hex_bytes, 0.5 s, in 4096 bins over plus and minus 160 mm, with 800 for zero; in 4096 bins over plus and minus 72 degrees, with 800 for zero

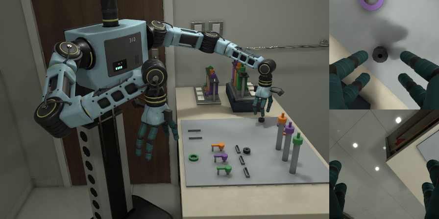R -40 472 767, 0 100 0, 63 0 78, 112, tips 19 -66 131, 19 66 131, -19 66 131, -19 -66 131. L 446 649 1321, -1 100 0, -64 -1 -77, 42, tips 18 29 131, 19 -29 131, -19 -29 131, -19 29 131. Base. Camera 720, -2 43 90, 100 4 0

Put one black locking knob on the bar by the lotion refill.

8008008008008008000008008008008008008008008008008008008007FF7FC8588008008009EB800800800800800800800800800800800800800800800
